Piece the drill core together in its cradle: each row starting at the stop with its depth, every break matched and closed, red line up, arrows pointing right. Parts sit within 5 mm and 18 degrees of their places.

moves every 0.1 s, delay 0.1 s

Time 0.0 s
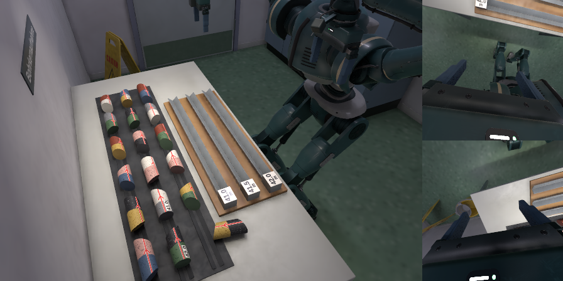C544 R488627556499600500533500406110e544573607 L576603420501600500466500594110e640568385

hold
B502502500
B506506501
B511512502
B517518503
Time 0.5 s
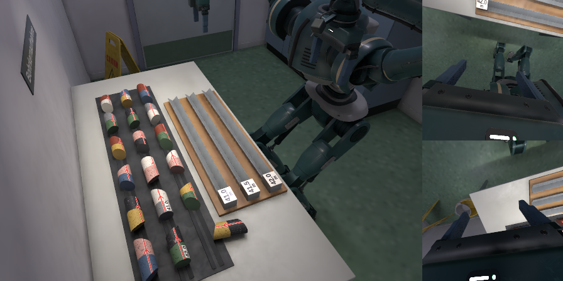C544 R487627553499600500533500406110e542573604 L575603417501600500466500594110e639568382

B522523504
B526528505
B530531505
B532534505
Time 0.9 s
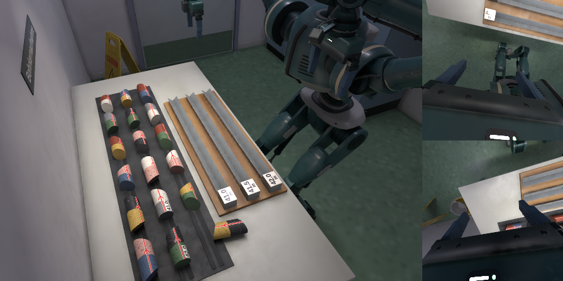C544 R481627539499600500534500406110e537573593 L571603404501600500465500593110e635568372

B534535506
B534536506
B533535506
B531533505
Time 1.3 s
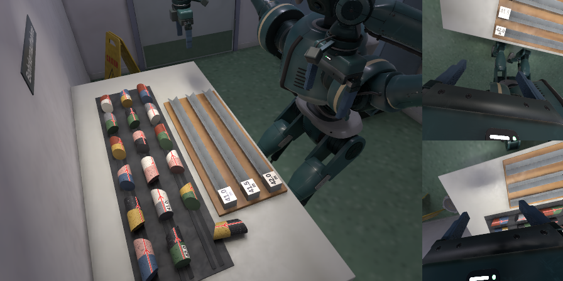C544 R472627517499600500536500407110e527573573 L564603384501600500463500593110e629568353

B528530505
B525526504
B521522504
B516517503
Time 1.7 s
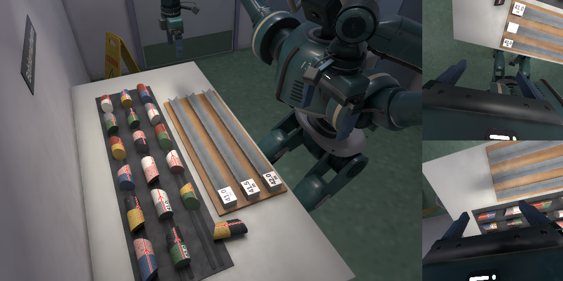C544 R465627499499600500537500407110e518573555 L558603367501600501462500592110e624568337

B510511502
B505505501
hold
hold
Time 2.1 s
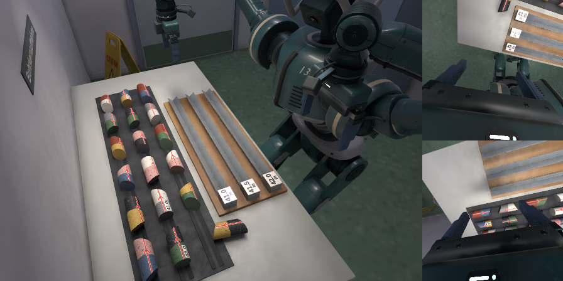C544 R462627493499600500538500407110e515573548 L557603362501600501461500592110e622568330

hold
hold
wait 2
L499500501501499501500
L498500502503498502500
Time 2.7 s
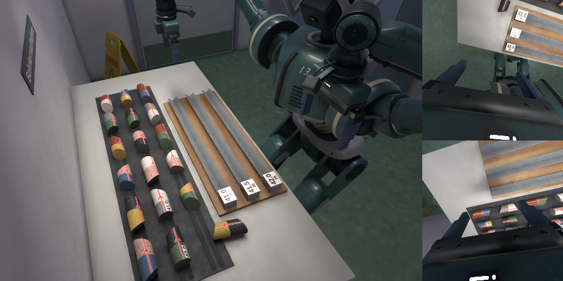C544 R462627494499600500538500407110e515573548 L557603362500600500461500592110e622568330

L496501502506496503500e504505498
L493501503509494505500e506507497
L491500505512493506500e507510496
L489498507515491508500e508513495
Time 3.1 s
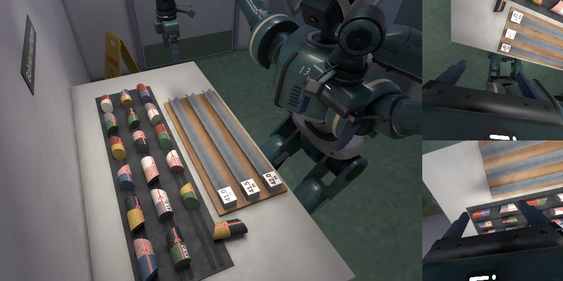C544 R462627493499600500538500407110e515573548 L555603363496600509456490589110e624570329

L486496507517489509500e509516494
L483494507520488510500e509518493
L480491507523487510500e509520492
L478487506526485510500e508524490
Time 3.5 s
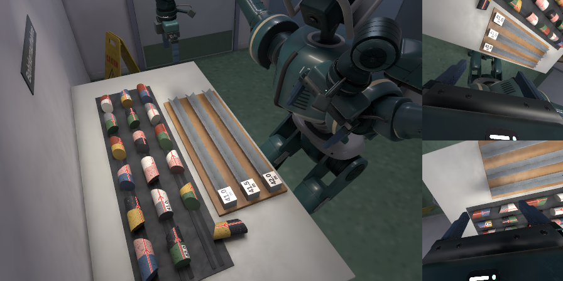C544 R462627494499600500538500407110e515573548 L548601367478591535445459572110e628578326

L476483504529484510500e507526490
L474478502532484510500e506528490
L472474498535484509500e503531489
L471471493538483508500e499534488
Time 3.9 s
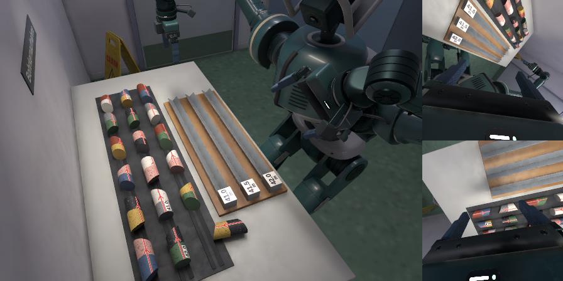C544 R462627493499600500538500407110e515573548 L539595368458568560440430538110e630587323

L469469488540484506500e496536487
L468469483542485504500e491534488
L466470478544486501500e488534488
L464473474545487499500e483531488
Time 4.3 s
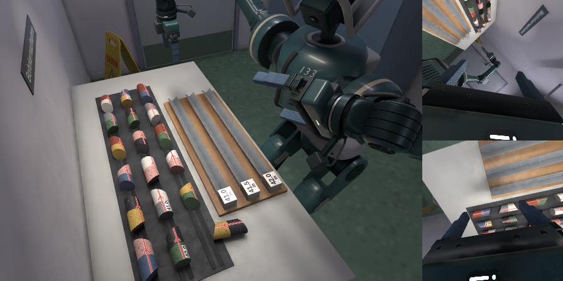C544 R462627493499600500538500407110e515573548 L524580362435516574445423468110e626605316

L461478471546489497500e479529490
Re500500500 L457484469547491494500e474527490
L452491468548492491500e469524490
L447497470550493489500e462522492
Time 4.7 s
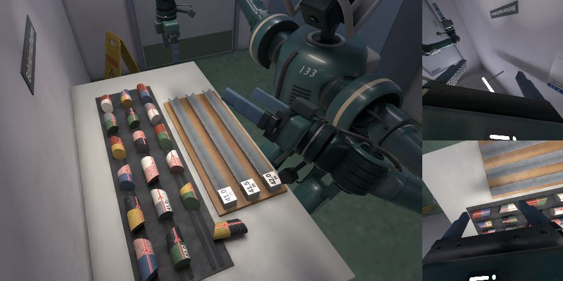C544 R462627493499600500538500407110e515573548 L509572352425479562449460424110e619614313

L443508474550494485500e459520494
L441520481547495481500e457515496
L441533492543496477500e457509498
L442545502539496473500
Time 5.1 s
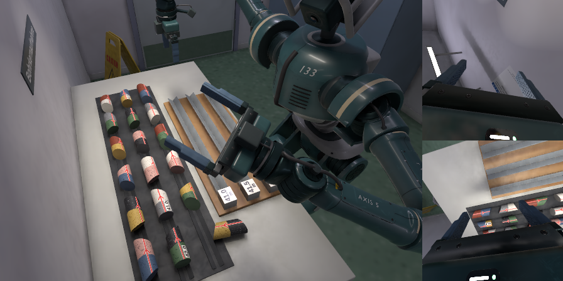C544 R462627493499600500538500407110e515573548 L484575341413463532456533416110e601622310

L447555509534496470500
L456559510531494468500
L467561505528492466500
L480560499525490466500e475488504
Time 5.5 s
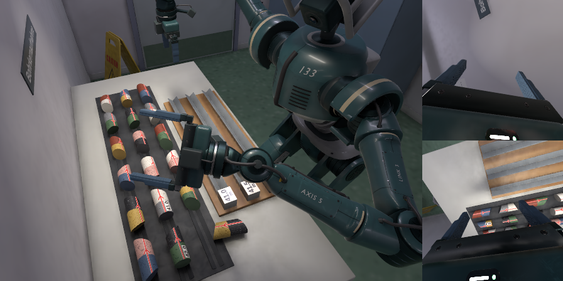C544 R462627493499600500538500407110e515573548 L460601345401500511494587451110e580622312

L491557493522487466500e481485503
L501553491520485467500e484484503
L509548491518485469500e486484503
L515542491516485471500e488486503
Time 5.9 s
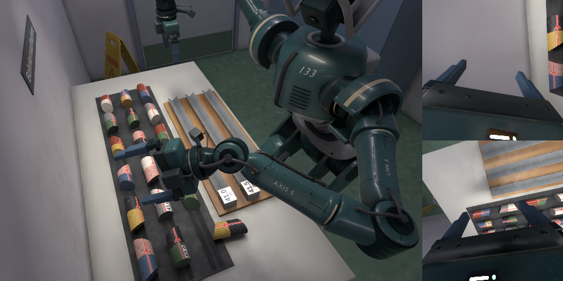C544 R462627493499600500538500407110e515573548 L457623343409541500540589480110e574618313

Re500500500 L520535492513485472500e489486504
L523529494510485474500e489486504
L525524495508486476500e491485504
L525519497507487479500e494486503
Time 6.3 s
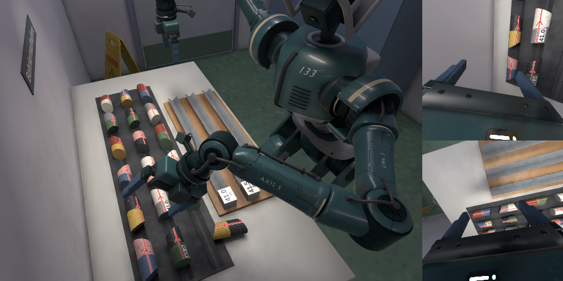C544 R462627493499600500538500407110e515573548 L465638339435575493575566509110e569612315

L524513498506489481500e494491503
L522509498505490483500e494491503
L520507498503492485500e495491503
L516504499502494488500e495492503
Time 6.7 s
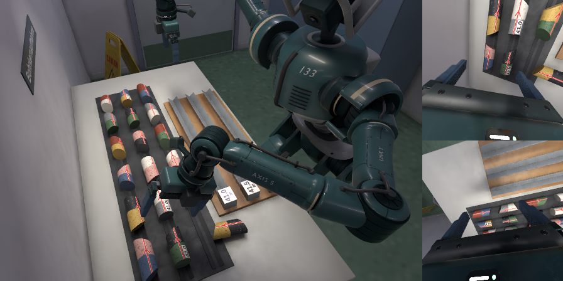C544 R462627493499600500538500407110e515573548 L476645338461591491587540528110e567607316

L513502500502495491500e497494502
L510501500501496494500
L506501500500497496500
hold
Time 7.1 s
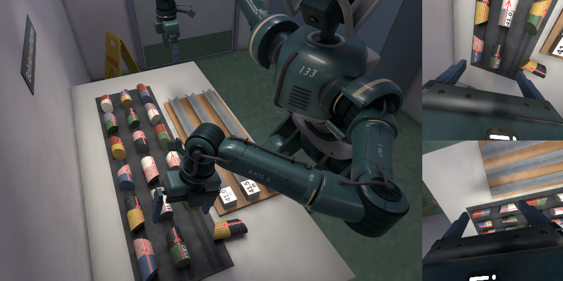C544 R462627493499600500538500407110e515573548 L482646337475596490589527536110e566604317

hold
hold
hold
R498500501500500501500
R494501503499500503500 L500500500
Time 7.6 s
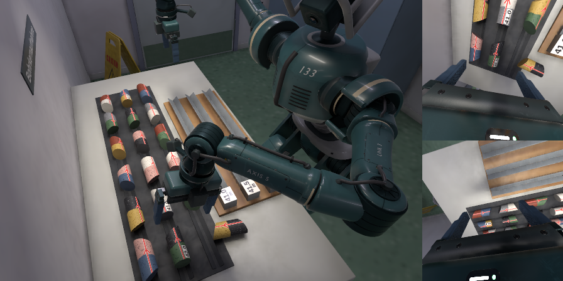C544 R462627494499600500538500407110e515573548 L482646337476597490589526537110e565604317

R488501506497499505500
R483502509496499508500e505508509
R478502512496499510500e507509510
R474503514495498512500e507513512
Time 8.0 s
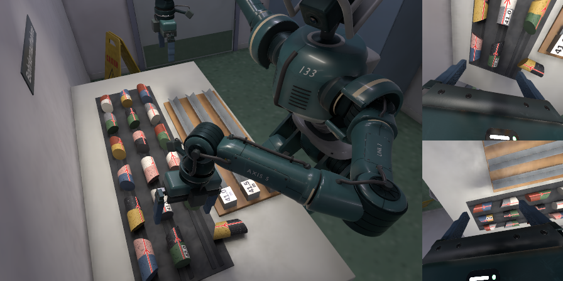C544 R455628497488599495539500408110e517576551 L482646337476597490589526537110e565604317

R469503516495498515500e507518515
R466503518495497518500e507522516
R463503519495496519500e507525516
R460504519496494521500e506528515
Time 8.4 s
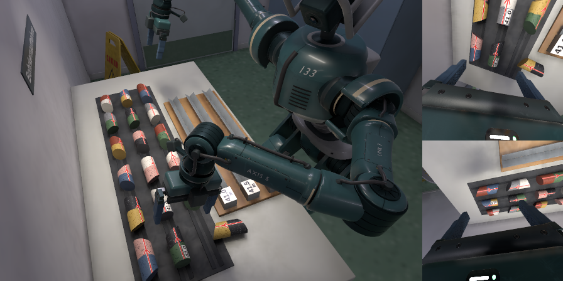C544 R443629504468594487543502410110e519583556 L482646337476597490589526537110e565604317

R458504518498493523500e505532514
R457504515499492525500e502537512
R457504509501490527500e499540509
R457503501503488529500e495542505
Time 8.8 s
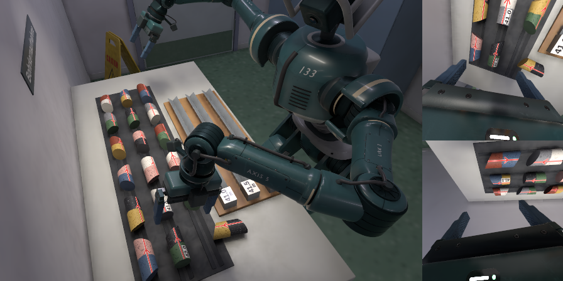C544 R425630512440577479550516415110e521596562 L482646337476597490589526537110e565604317

R459500491505486530500e491543501
R461496479507484532500e487544496
R463491468509483535500e483542490
R467482457512482538500e478537484
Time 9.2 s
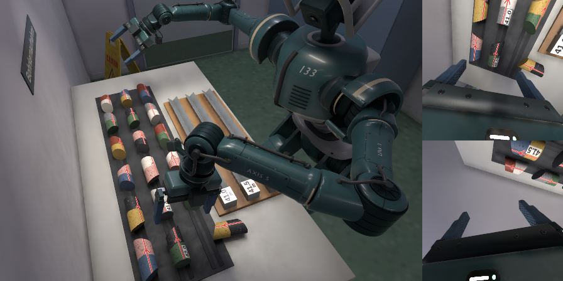C544 R407630506417546468553547429110e517615562 L482646337476597490589526537110e565604317

R474475450515482540500e477531481
R481469448518483541500e477525479
R488466448521485543500e477518478
R495466449523486544500
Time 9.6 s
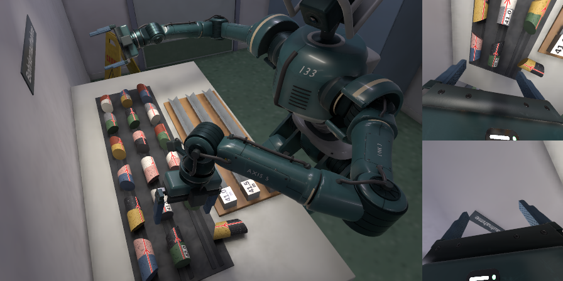C544 R397619486413504452528586458110e508629555 L482646337476597490589526537110e565604317

R502469451526486544500
R508475453528487543500
R512484454529487543500e482498481
R516496456531486541500e483498481
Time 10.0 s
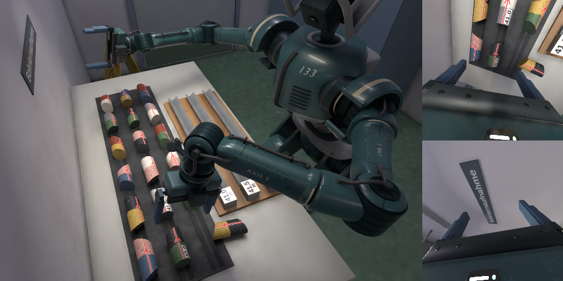C544 R398607465432476431471595496110e498631546 L482646337476597490589526537110e565604317

R518508459533486539500e484495482
R519518463534485538500
R519528469536483535500
R517537476537482532500
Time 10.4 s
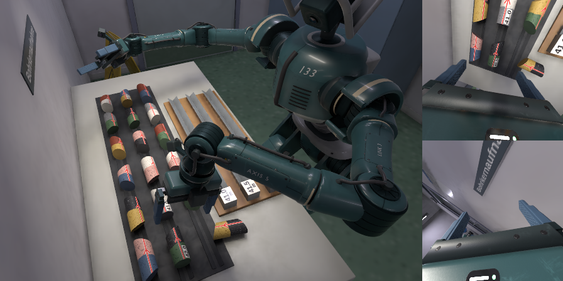C544 R407614446466491406417550525110e489628536 L482646337476597490589526537110e565604317

R514543486537482529500
R511547496537482526500
R507546507537482522500
R503544517537482519500
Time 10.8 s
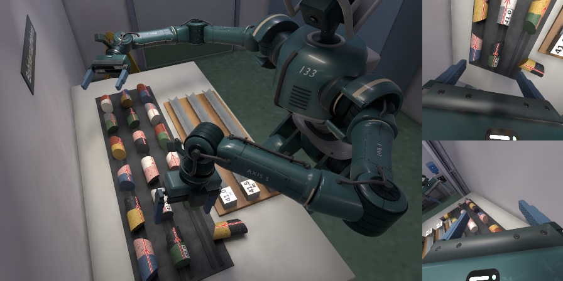C544 R412633444488535407401501513110e484622529 L482646337476597490589526537110e565604317

R500539527536484516500
R498533535535486512500
R496526540534487509500
R495518544532489507500
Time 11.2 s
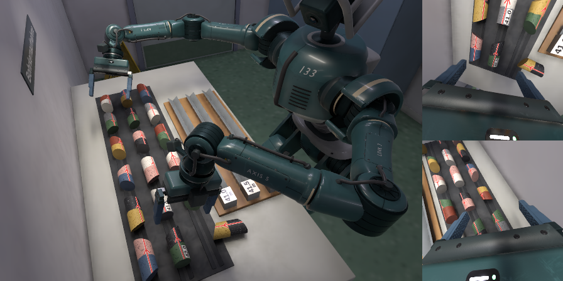C544 R411647456495572431402483489110e482616526 L482646337476597490589526537110e565604317

R495511545530491505500
R495505545527492503500
R496499542524494501500
R498496539522496500500
